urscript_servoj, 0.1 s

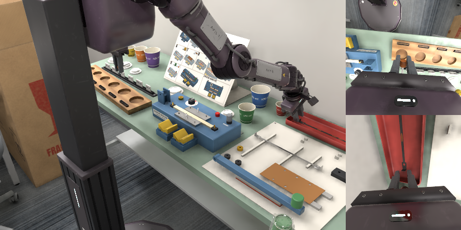R joints 31 14 -12 36 -18 -38 -65, 647 -312 28, 42 -3 -91, -90 5 -42, 20. L joints 53 84 -91 133 -62 -28 129, 249 295 190, 0 0 -100, 5 100 0, 17. Torso joints 947. Base. Camera -479 -870 779, 56 65 -52, 73 -68 -6
servoj([0.5451, 0.2488, -0.2151, 0.6326, -0.3061, -0.6671, -1.1372]) # right
rq_move(208) # right
servoj([0.9182, 1.4711, -1.5905, 2.3202, -1.0835, -0.4825, 2.2431]) # left
rq_move(216) # left
set_torso([0.947])
set_base([0.000, 0.000, 0.0000])

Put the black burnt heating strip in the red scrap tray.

servoj([0.4950, 0.2666, -0.2016, 0.7412, -0.3307, -0.7195, -1.1075]) # right
rq_move(255) # left
set_base([0.000, 0.000, 0.0001])
